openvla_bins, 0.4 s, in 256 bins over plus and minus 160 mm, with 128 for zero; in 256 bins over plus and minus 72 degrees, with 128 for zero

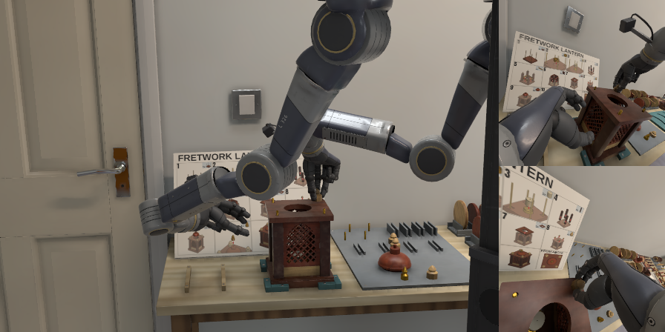R 169 69 1518, 3 98 22, 52 -20 83, 18, tips 14 30 124, 24 63 126, 6 62 125, -10 43 56, -22 42 51. L -14 138 1430, 87 43 23, 4 42 -91, 51, tips 15 -14 125, 24 -80 126, 6 -80 126, -10 -40 66, -21 -39 59. Base. Camera 581, -3 -98 -21

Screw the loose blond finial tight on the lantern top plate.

128 129 128 128 108 124 56 124 109 134 130 139 131 128 136 131 128 128 128 128 128 128 128 128 128 128 128 128 136 128 128 128 128 128 128 128 128 128 128 128 128 128 128 128 128 128 128
